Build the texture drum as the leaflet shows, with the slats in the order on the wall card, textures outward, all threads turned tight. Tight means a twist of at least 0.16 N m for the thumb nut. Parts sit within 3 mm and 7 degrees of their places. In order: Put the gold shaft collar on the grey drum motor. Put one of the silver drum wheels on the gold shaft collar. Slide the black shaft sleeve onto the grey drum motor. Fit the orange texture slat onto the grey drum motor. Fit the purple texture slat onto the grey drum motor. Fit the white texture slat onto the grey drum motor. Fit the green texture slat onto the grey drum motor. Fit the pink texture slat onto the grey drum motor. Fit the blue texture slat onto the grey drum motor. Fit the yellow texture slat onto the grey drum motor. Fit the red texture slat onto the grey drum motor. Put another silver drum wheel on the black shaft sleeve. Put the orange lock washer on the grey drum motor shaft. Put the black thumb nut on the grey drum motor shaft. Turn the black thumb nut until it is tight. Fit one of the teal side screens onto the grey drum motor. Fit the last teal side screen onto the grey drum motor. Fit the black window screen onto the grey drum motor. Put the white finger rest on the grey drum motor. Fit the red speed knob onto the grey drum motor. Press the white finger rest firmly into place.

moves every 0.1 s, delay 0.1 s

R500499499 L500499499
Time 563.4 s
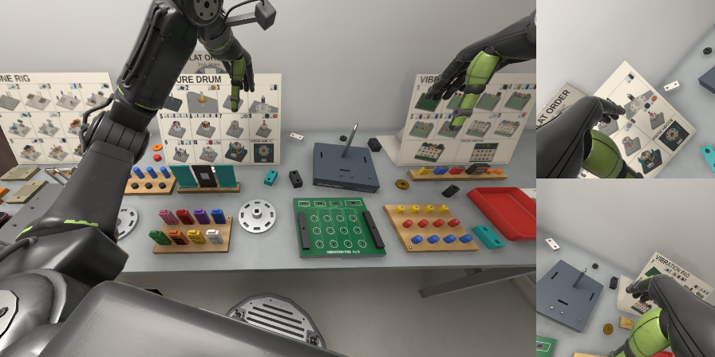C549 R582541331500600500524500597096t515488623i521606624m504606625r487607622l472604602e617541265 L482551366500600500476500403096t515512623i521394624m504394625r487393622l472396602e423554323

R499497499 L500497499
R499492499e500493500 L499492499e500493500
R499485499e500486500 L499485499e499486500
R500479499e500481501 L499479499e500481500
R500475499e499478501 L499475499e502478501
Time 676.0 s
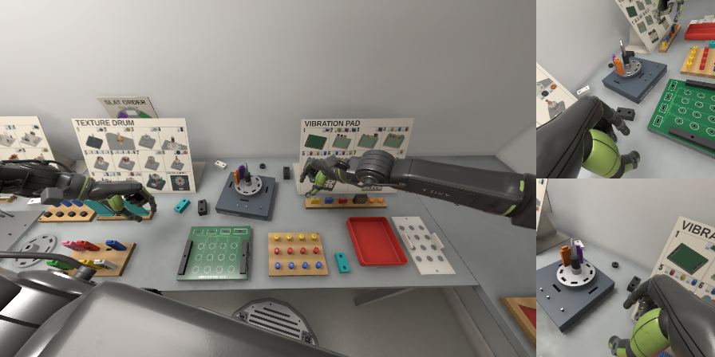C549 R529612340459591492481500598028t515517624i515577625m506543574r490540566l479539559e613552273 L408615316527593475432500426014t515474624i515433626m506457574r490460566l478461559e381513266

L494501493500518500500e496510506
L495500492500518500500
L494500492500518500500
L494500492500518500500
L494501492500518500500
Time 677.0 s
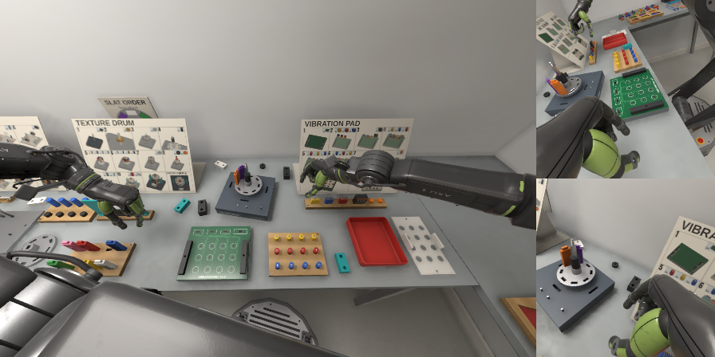C549 R529612340459591492481500598028t515517624i515577625m506543574r490540566l479539559e613552273 L400617308505593463401500487014t515474624i515433626m506457574r490460566l478461559e379521274

L494500491500517500500
L494501492500518500500
L494501492500518501500
L494501492500518501500
L494500492500518500500
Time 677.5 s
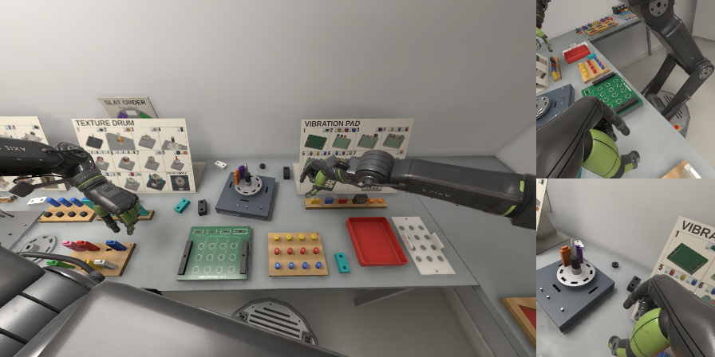C549 R529612340459591492481500598028t515517624i515577625m506543574r490540566l479539559e613552273 L396618304493593463402500520014t515474624i515433626m506457574r490460566l478461559e379524277

L494500491500518500500
L494500491500518500500
L494500491500518500500
L494500491500518500500
L494500491500518500500
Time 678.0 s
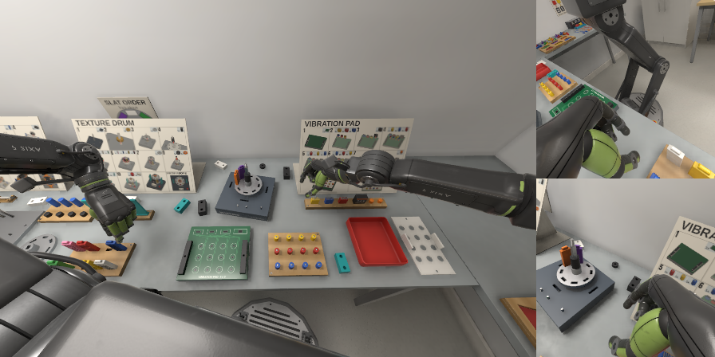C549 R529612340459591492481500598028t515517624i515577625m506543574r490540566l479539559e613552273 L392619300481593468415500552014t515474624i515433626m506457574r490460566l478461559e380524279

L494500490500518500500
L493500490500518500500
L493500490500517501500
L494500491500517501500
L494500491500518500500
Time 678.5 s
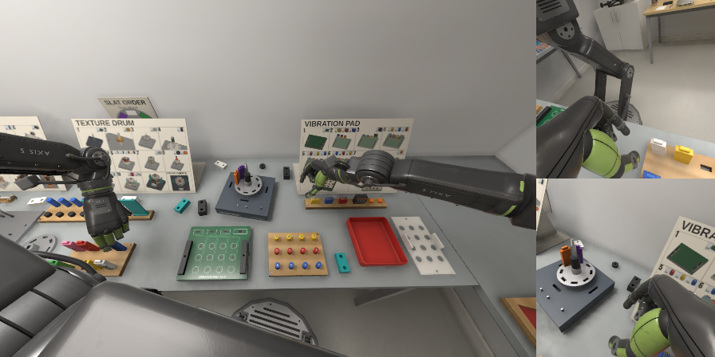C549 R529612340459591492481500598028t515517624i515577625m506543574r490540566l479539559e613552273 L387620296471593476437500578014t515474624i515433626m506457574r490460566l478461559e382521280

L493500491500518500500
L493500491500518500500
L493500490500518500500
L494501491500518500500e506491502
L494500491500517500500
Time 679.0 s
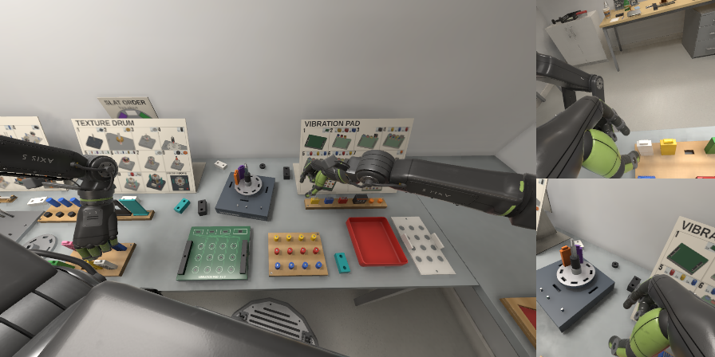C549 R528612340459591492481500598028t515517624i515577625m506543574r490540566l479539559e613552273 L383621292465593487467500594014t515474624i515433626m506457574r490460566l478461559e383518281

L494500492500516500500
L495501494500513500500
L497504495500510500500
L498510496500507500500
L499515497500504500500
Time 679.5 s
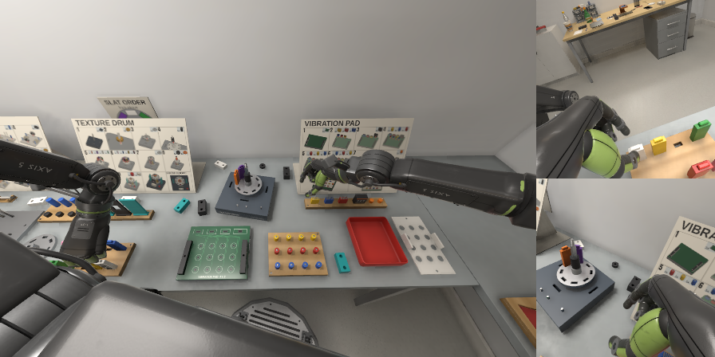C549 R528612340459591492481500598028t515517624i515577625m506543574r490540566l479539559e612552273 L380622289463593497494500600014t515474624i515433626m506457574r490460566l478461559e386515281

L500517498
L500514497
L501508497
hold
L501498499
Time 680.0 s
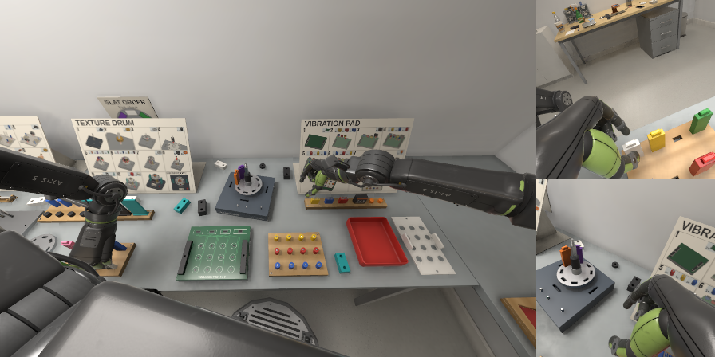C549 R528612340459591492481500598028t515517624i515577625m506543574r490540566l479539559e613552273 L379630288463593499497501600014t515474624i515433626m506457574r490460566l478461559e383522283

hold
hold
L501502499
L502506498501499501500
L502507498
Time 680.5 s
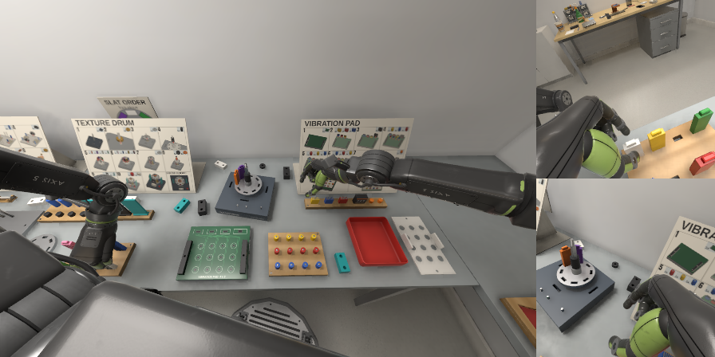C549 R528612340459591492481500598028t515517624i515577625m506543574r490540566l479539559e613552273 L379630288463593499497500600014t515474624i515433626m506457574r490460566l478461559e383522284

L502507498500499500500
L502507497500499500500
L502506498500499500500
L501503499
hold
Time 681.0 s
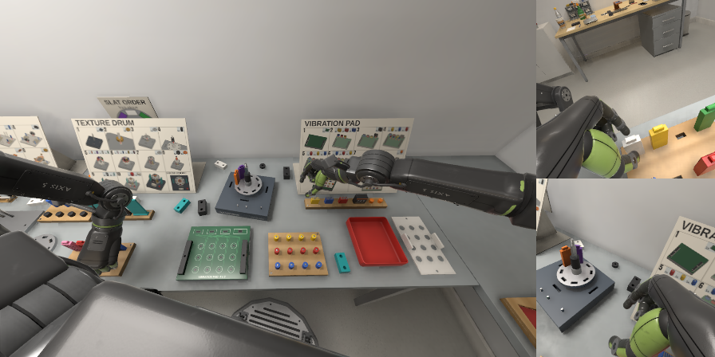C549 R528612340459591492481500598028t515517624i515577625m506543574r490540566l479539559e613552273 L380635288462593498495500600014t515474624i515433626m506457574r490460566l478461559e382527284

L501499499
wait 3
Lt500495500i501506500
hold
Li501507499
Lt500496500i501506499
